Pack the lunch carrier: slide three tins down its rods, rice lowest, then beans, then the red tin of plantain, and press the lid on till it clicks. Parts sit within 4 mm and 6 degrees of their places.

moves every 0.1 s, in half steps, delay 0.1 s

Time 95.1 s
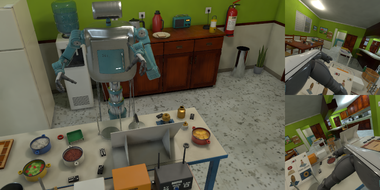C533 R369697591580543458455498411096t515488623i521606624m504606625e333696703 L482657566449550430425515565096t515512623i521394624m504394625e515700642

hold
B501499504
B503497514
B507495528
B510492542
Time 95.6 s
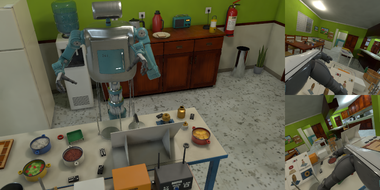C533 R371697588581543461457498410096t515488623i521606624m504606625e332696700 L485657567451550428424515563096t515512623i521394624m504394625e515700643

B513490553
B515488562
B517487568
B518487571
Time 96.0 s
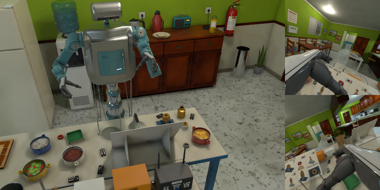C533 R386697572587543475474498404096t515488623i521606624m504606625e327696678 L501657571464550421414515549096t515512623i521394624m504394625e518700651

B517487571
B516488568
B515489562
B513490553
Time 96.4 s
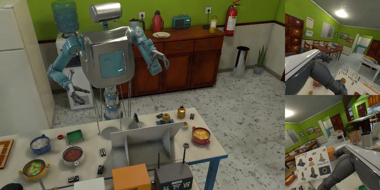C533 R407697556590543495495498400096t515488623i521606624m504606625e327696647 L521657580482550415405515529096t515512623i521394624m504394625e519700662

B511492543
B507494531
B504497517
hold
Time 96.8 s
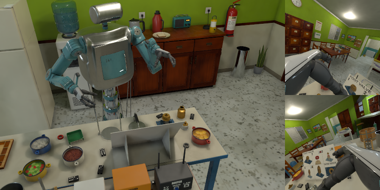C533 R421697549590543506507498400096t515488623i521606624m504606625e331696627 L530657586492550414403514517096t515512623i521394624m504394625e519700669

hold
hold
hold
hold
hold
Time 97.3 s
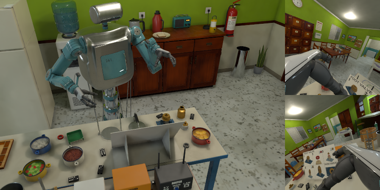C533 R421697550590543506507498400096t515488623i521606624m504606625e331696626 L530657587492550414403515517096t515512623i521394624m504394625e519700670

Rt500499500i500501500
Rt500494498i500507497m500504498
Rt500486493i500517490m500512493
Rt500481488i500520487m500515490
Rt500482487i500518486m500515489
Rt499489490i500509491m500513490
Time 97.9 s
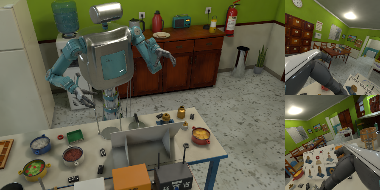C533 R421697550590543506507498400096t515474617i521620618m504617619e331696626 L530657587492550414403515517096t515512623i521394624m504394625e519700669

Rt502495495i500505494m500509493
Rt501498497
Rt499499498
R492504498499498503500t499504504i500495504m500495504
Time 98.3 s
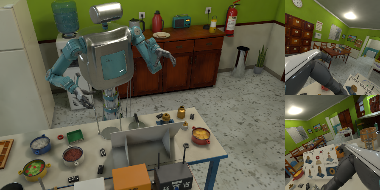C533 R421697550590543506507498400096t516464607i521629608m504630609e331696626 L530657587492550414403515517096t515512623i521394624m504394625e519700669

R476512491499492510500i500495504
R460520485499486517500i500495504m500495504
R445528480497480523500t500504503i500496504m500495504
R436530476495478526500i500496503
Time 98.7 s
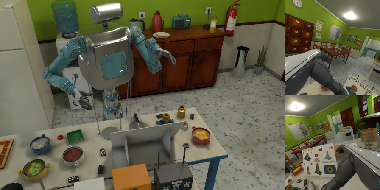C533 R416699548586549511513498401096t515467611i521624611m504625613e325690623 L530657587492550414403515517096t515512623i521394624m504394625e519700669

R432532476494478529500t500504502
R432532476492478529500t500502501i500498501
R434532477491476527500t500508504i500493503m500496501
R434532477491476527500t500501501i500501500m501500500
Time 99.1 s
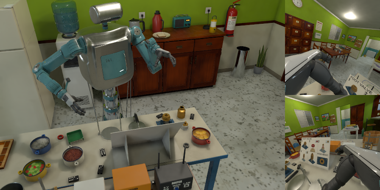C533 R401707543572566521530498405096t515472613i521620614m504621616e317678615 L530657587492550414403515517096t515512623i521394624m504394625e519700670

R434532477489476528500t500505503i500496502m500497501
R433534478487476529500t500497499i500503499m500502500
R433534478486478527500
R434534477485478525500t500497498
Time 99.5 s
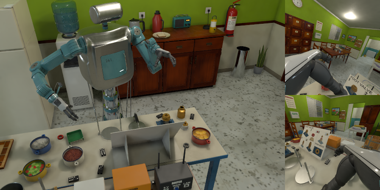C533 R386714539553581526547498412096t515476616i521617616m504619616e316674611 L530657587492550414403515517096t515512623i521394624m504394625e519700670

R435534479485476525500
R434534480484476524500
R434534480482478525500
R434536480481478523500
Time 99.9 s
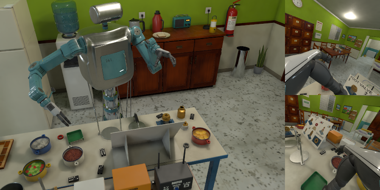C533 R371722534533591524562498421096t515473614i521620615m504621616e316673607 L530657587492550414403515517096t515512623i521394624m504394625e519700669

R434536480480476521500
R435536481480476521500
R433536482478478521500e500498496
R433536482476478519500
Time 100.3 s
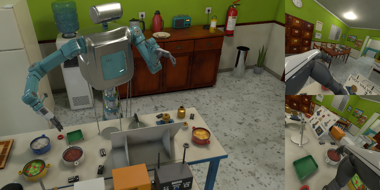C533 R356730529514598514574499433096t515473614i521620615m504621616e316673605 L530657587492550414403515517096t515512623i521394624m504394625e519700669

R432536481476478519500
R433536482476478519500
R435534481477478516500
R441530484478480514500
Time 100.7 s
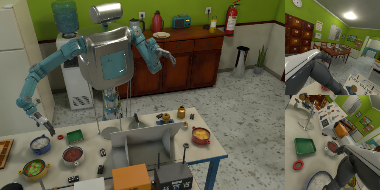C533 R341738525500600498584499446096t515473614i521620615m504621616e317674605 L530657587492550414403515517096t515512623i521394624m504394625e519700669

R455526488483484510500
R468518494488488507500
R481510495491494505500
R489506497495498503500
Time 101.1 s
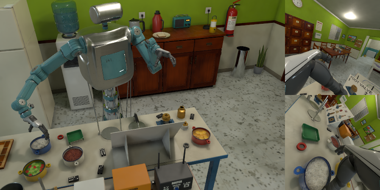C533 R330744522493599485591499458096t515473614i521620615m504621616e319677603 L530657587492550414403515517096t515512623i521394624m504394625e519700669

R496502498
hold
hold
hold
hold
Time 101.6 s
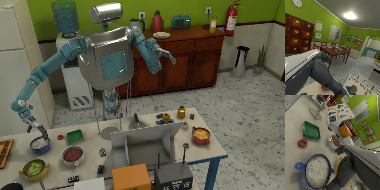C533 R329744521492598482591500458096t515473614i521620615m504621616e320678604 L530657587492550414403515517096t515512623i521394624m504394625e519700669

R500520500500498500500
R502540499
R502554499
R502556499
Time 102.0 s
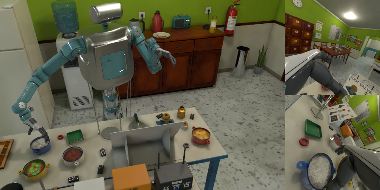C533 R329750521492598482591500459096t515473614i521620615m504621616e321680602 L530657587493550414402515517096t515512623i521394624m504394625e519700669

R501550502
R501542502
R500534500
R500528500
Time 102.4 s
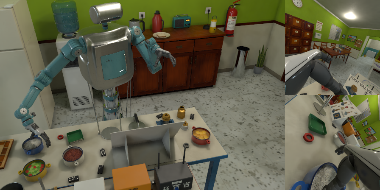C533 R329760521493598482591500459096t515473614i521620615m504621616e326685599 L530657587493550414402515517096t515512623i521394624m504394625e519700669

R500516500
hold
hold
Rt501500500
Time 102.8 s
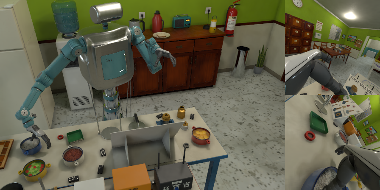C533 R329762521491598483591501459096t515472614i521620615m504621616e328686597 L531657587492550414402514517096t515512623i521394624m504394625e519700669

R499502503
R499478503
R498454501500502496500e474476518
R497450499499516494500
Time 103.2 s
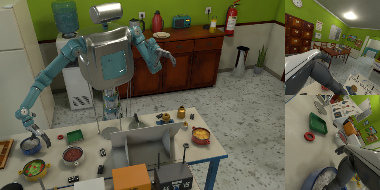C533 R329759521491598483591501459096t515473614i521620615m504621616e326685599 L530657587492550414403515517096t515512623i521394624m504394625e519700669

R497464499500530493500
R496478500499536491500
R495486499499536491500
R493492500500538493500
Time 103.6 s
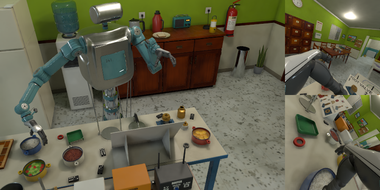C533 R328752521493598484580496440096t515473614i521620615m504621616e322682605 L530657587492550414403515517096t515512623i521394624m504394625e519700669

R492492498500538493500
R493492500499536491500
R493490500499536491500
R492490498500538493500
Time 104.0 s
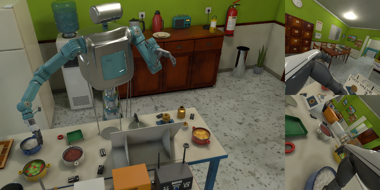C533 R327750521495599486560492421096t515473614i521620615m504621616e320682611 L530657587492550414403515517096t515512623i521394624m504394625e519700669

R490490499500538493500
R491490501499538491500e491488520
R493492500499538491500e494492518
R492492498500536493500e502504518
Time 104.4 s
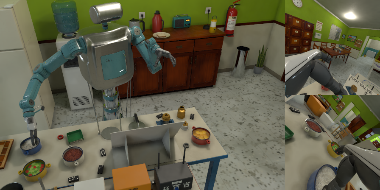C533 R325748521497599487535489407096t515473614i521620615m504621616e318680615 L530657587492550414403515517096t515512623i521394624m504394625e519700669

R492490498500538493500
R493490500500538493500
R493492500499538494500
R493496500498538492500
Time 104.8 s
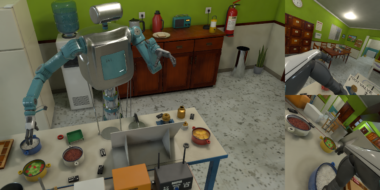C533 R323746521499599488508488401096t515473614i521620615m504621616e320683619 L530657587493550414402515517096t515512623i521394624m504394625e519700669

R492496498499538491500
R492498498500538493500
R490498499500536493500
R490500499500536493500
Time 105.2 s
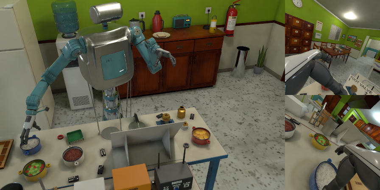C533 R322745520502599487479488403096t515473614i521620615m504621616e327691622 L530657587493550414402515517096t515512623i521394624m504394625e519700669

R490500499500538493500
R490500499500538493500
R488500500500538493500
R487500498500536493500
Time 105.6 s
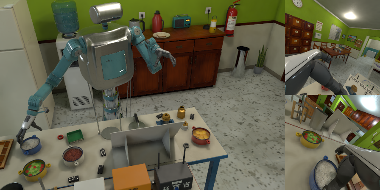C533 R319745520504599486452490413096t515473614i521620615m504621616e335699621 L530657587493550414402515517096t515512623i521394624m504394625e519700669

R490500499500536493500
R490500499500538493500
R490500499500538493500
R490500499500536493500
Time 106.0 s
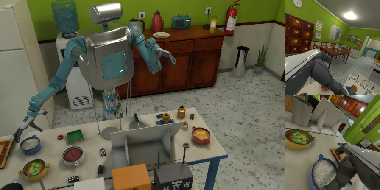C533 R317745520506599485429494430096t515473614i521620615m504621616e342704617 L530657587493550414402515517096t515512623i521394624m504394625e519700669

R488500500500536493500
R488500500501538495500
R490500499500536496500
R492500498500530496500
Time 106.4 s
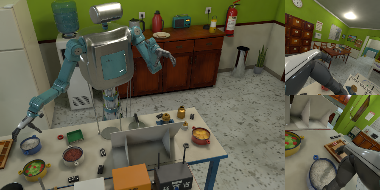C533 R315745520507598483412498452096t515473614i521620615m504621616e348706612 L530657587493550414402515517096t515512623i521394624m504394625e519700669

R493500500500522496500
R496498500501514497500
R497500499501508497500
R499500498
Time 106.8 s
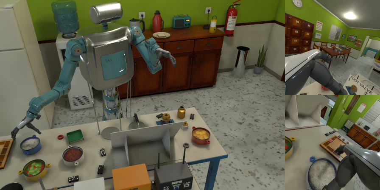C533 R313745520508598482406501465096t515473614i521620615m504621616e352707608 L530657587493550414403515517096t515512623i521394624m504394625e519700669

hold
hold
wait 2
R503520501501502502500
R503540501
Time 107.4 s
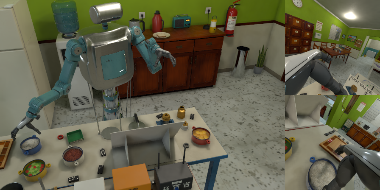C533 R313745519508598482406501466096t515473614i521620615m504621616e352707607 L530657587492550414403515517096t515512623i521394624m504394625e519700669

R504552500499500503500
R502552499
R500548500
R500540500
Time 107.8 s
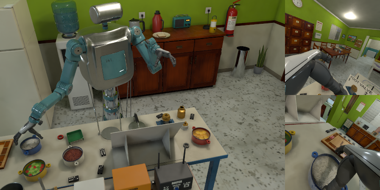C533 R314756520506598482406500467096t515473614i521620615m504621616e354708607 L530657587492550414402515517096t515512623i521394624m504394625e519700669

R501534502
R501526502
R500514500
hold
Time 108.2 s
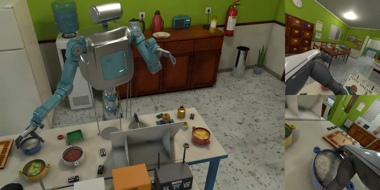C533 R314763520506598482406500467096t515473614i521620615m504621616e356709607 L530657587492550414403515517096t515512623i521394624m504394625e519700669

R500500500
hold
Rt500503502i500497502m500497502
Rt500505504i500495504m500494504
Rt500505503
Rt500499499i500497502m500495503
Ri500499500m500495503
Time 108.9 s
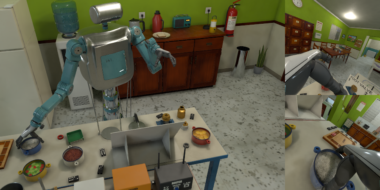C533 R314763520506598482406500467096t515475616i521618618m504616620e356709607 L531657587492550414402515517096t515512623i521394624m504394625e519700669

Rm500495503
Rm500495503
Rt500501501i500499501m500499500
Rt500514506i500490504m500495500
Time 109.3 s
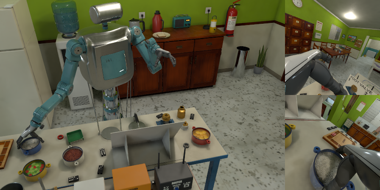C533 R314763520506598482406500467096t515473615i521617617m504612623e356709607 L530657587492550414403515517096t515512623i521394624m504394625e519700669

Rt501529509i499480506m500489501
Rt502539509i499473507m500484502
Ri499475506m500483502
Rt502536506i499474506m500481502
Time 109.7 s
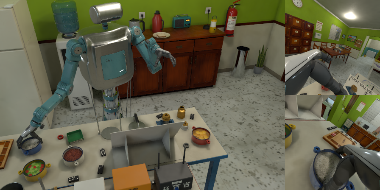C533 R314763520506598482406499466096t516482619i521611619m504610623e356709607 L531657587492550414402515517096t515512623i521394624m504394625e519700669

Rt501536506
Rt500536506
hold
Rt498535506m501482502
hold
R499494498
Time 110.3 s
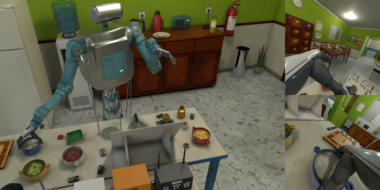C533 R314763520506598482406499466096t517482619i521611619m504610623e356709607 L531657587492550414402515517096t515512623i521394624m504394625e519700669

R499482498
R499458498e486496504
R499436498t497534505m502480502
R500424500
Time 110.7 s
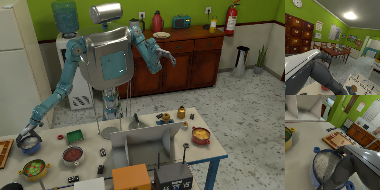C533 R314757520506598482406500467096t517483620i522612619m503611623e355709608 L530657587493550414403515517096t515512623i521394624m504394625e519700669

R500428500
R499454498t497532504i498473506m502478502
hold
hold
